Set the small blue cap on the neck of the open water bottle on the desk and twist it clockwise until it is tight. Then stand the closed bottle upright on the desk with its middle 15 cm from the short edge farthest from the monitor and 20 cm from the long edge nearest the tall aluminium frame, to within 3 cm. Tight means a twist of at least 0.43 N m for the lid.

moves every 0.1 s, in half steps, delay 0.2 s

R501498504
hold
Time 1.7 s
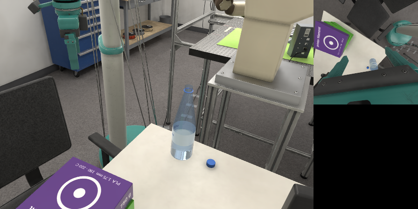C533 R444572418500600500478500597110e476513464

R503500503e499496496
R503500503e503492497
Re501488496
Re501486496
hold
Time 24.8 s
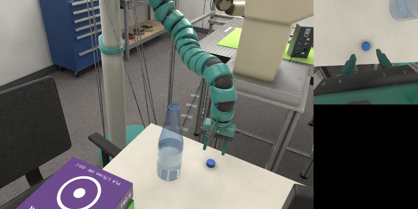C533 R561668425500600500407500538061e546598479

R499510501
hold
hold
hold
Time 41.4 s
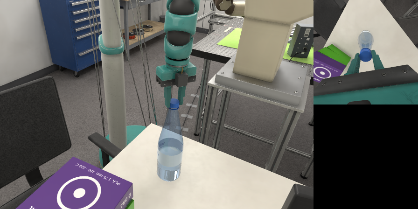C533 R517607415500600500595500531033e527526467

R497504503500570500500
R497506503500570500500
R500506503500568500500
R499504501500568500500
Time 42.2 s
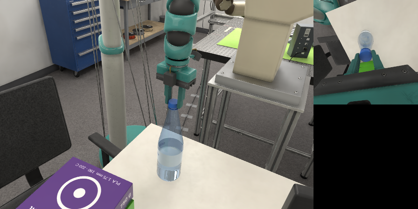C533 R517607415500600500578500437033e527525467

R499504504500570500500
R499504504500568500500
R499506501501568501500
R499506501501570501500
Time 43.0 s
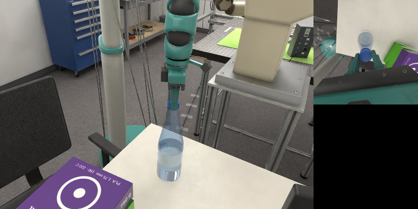C533 R518607414500600499490499400033e527525467

hold
hold
R500508506
R500512506
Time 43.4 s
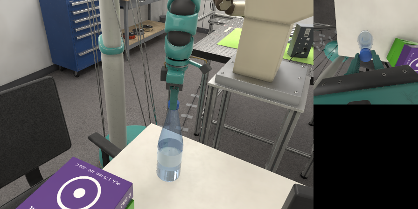C533 R518607414499600499484499401033e528525468

R500516506
R500518506
hold
R500520506
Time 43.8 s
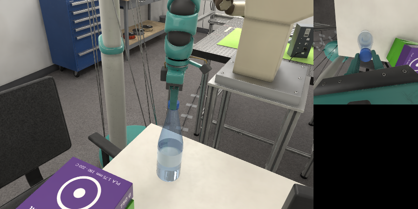C533 R518607414499600499484499401033e528525467

hold
hold
R500520506503506500500
R500520506503512500500
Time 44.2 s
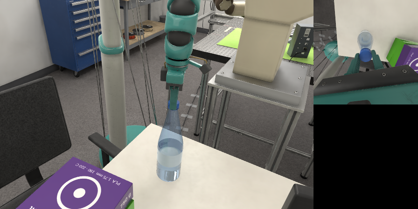C533 R517607414499600499483499401033e527526467

R500520506501518499500
R500520506501520499500
R500520506503520500500
R500520506503522500500
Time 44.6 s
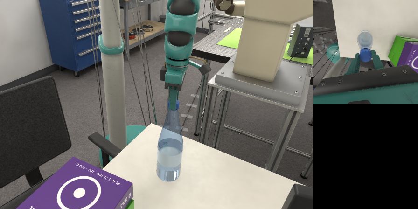C533 R517607414500600499475499403033e527526467

R500520506501520499500
R500520506501514499500
R501518507503510500500
R501518507503510500500
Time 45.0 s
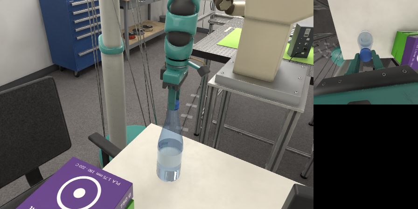C533 R517607414500600499463499407033e527526467

R500520506501508499500
R500520506501508499500
R500520506501510499500
R500520506501510499500
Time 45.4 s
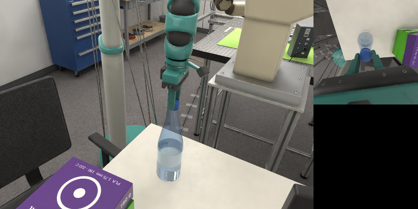C533 R517607414500600499459499409033e527526467

R501520507501510499500
R501520507501508499500
R501520507501508499500
R501520507501510499500
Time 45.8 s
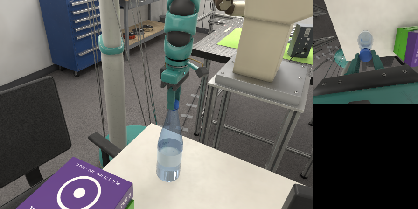C533 R517607414500600499455499411033e527526467

R503520506501510499500
R503520506500508500500
R501520504500508500500
R501520504501510499500
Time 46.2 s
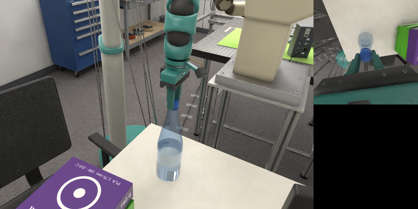C533 R517607414500600500451500413033e527526467

R501520504501510499500
R501520504500508500500
R501520504500512500500
R501520504500516500500
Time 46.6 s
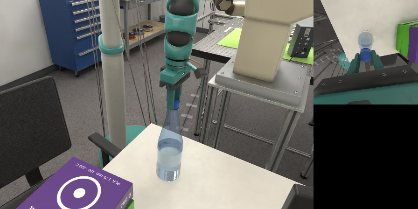C533 R517607414500600500447500415033e527526466

R501520504500516500500
hold
hold
R499520504
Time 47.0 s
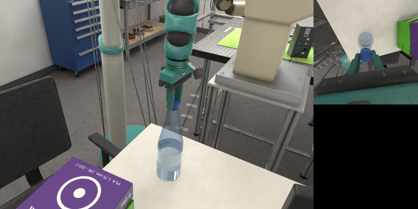C533 R517607414500600500440500420033e527526467

R499522504
hold
hold
hold
R499524504
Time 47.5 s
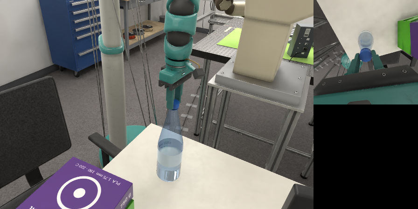C533 R517607414500600500440500420033e527526466

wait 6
R499526504
R500526503501504501500
R501528504501508501500
R500528506500512500500
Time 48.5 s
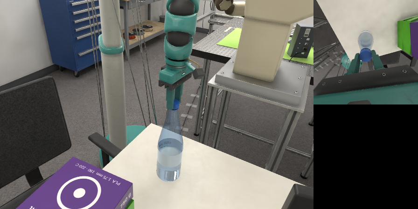C533 R517607414500600500439500420033e527526466

R500528506501516501500
R499526504501520501500
R499526504501520501500
R499526504501514501500
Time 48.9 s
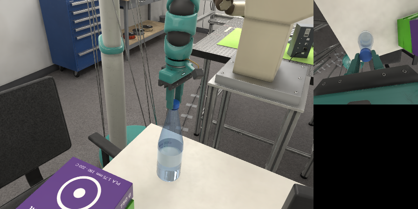C533 R518607414500600500435500424034e527526466

R500526506500510500500
R499526507500510500500
R499526507503510500500
R499526507503508500500
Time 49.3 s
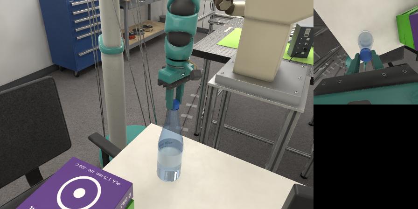C533 R518607414500600499428500430034e527526466

R499526507501510501500
R500526506501514501500
R500526506503516500500
R500526506501512499500
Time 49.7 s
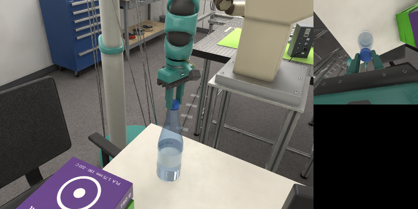C533 R517607414500600499425499433034e527526466

hold
hold
R500522506
R500516508
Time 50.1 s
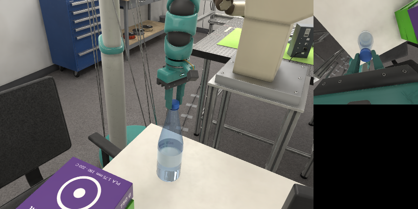C533 R517607414500600499422500438034e527526466

R500510508501504501500
R500502508
R499494507
R499488507
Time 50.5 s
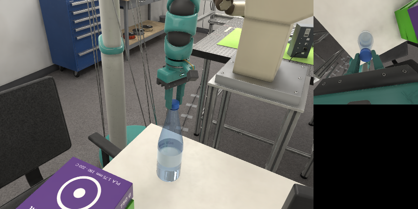C533 R517607414500600499421500439034e527526467

R497482508
R497480508
R499486507
hold
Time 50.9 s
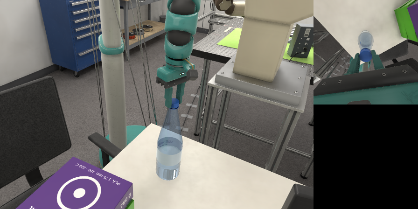C533 R517606415499600500420500440034e528525468

R499494501
hold
hold
hold
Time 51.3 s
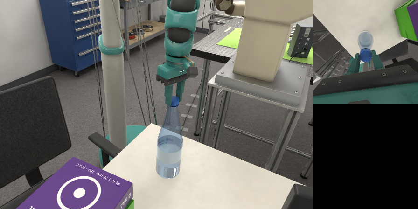C533 R517605415500600500420500439034e528524468

hold
Re496514496
Re494524500
Re494528500
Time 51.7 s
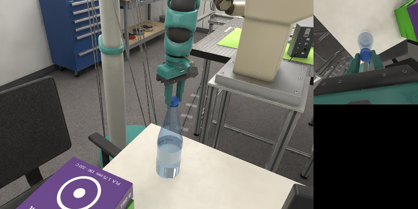C533 R517605415500600500420500439034e528524469

Re492528503
R497494503e490528499
R500490503e490528496
Re486526497
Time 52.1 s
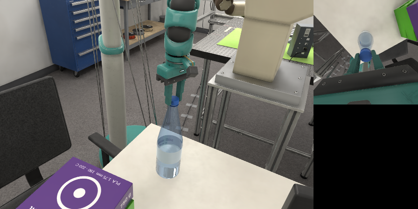C533 R517605415500600500420500440034e527529470

Re486526494
R499498504
R497498506e492512497
R497492506
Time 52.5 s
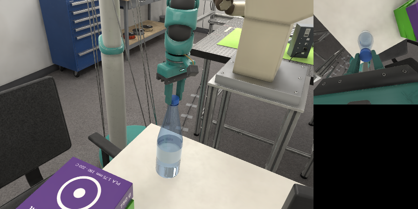C533 R517604415499600500420500439034e524535471

R496492507499500499500
R494494508
R493494510
R490494510
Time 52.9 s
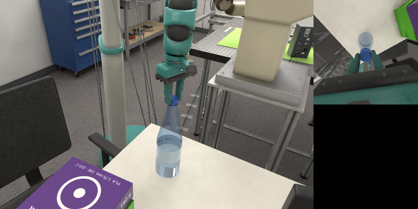C533 R517604416500600500420500439034e523536472

R490494513
R490494513497500500500
R490494513
R487494510e484512504
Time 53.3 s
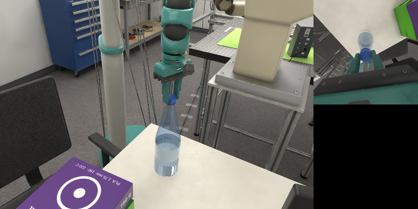C533 R515604417500600500420500439034e522536473

R487494510500502500500e462532504
R486496514500500500500e446542506
R489500520e449536508
R489500520e456526504
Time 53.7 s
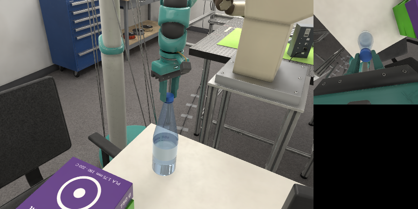C533 R513603419500600498420499440034e519539476

R490498518e460520503
R489498517e466516503
R489496514e472512500
R489496514
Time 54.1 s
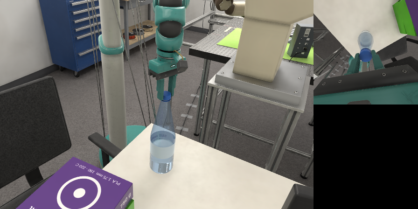C533 R511604422500600498421499439034e509545479

R490498516501500499500
R490498516
R491496514501500499500
R491496511
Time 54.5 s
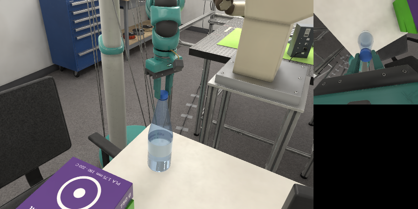C533 R509605424500600499420499439034e503547480

R493498510
R494500508
R494498506
R496496504
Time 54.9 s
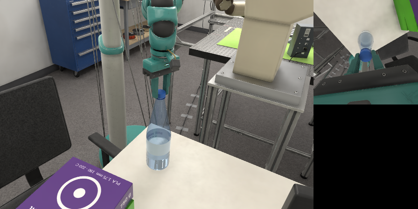C533 R507605426501600499420500439034e500548481

hold
hold
hold
hold
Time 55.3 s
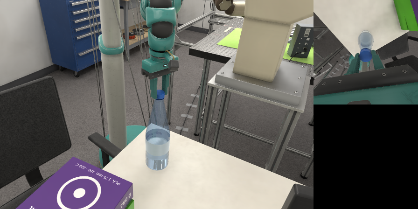C533 R506606426501600499420500439034e499548482

R500496506
R501496507
R503498508
R506498509
